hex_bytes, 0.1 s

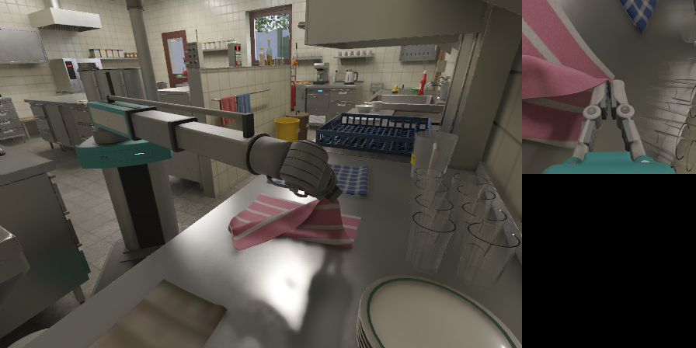R 153 282 528, 44 62 65, 69 -70 20, 2. Camera 376, -1 40 92, 100 3 0

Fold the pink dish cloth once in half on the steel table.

7F57EF88A8AA7A1867FFF
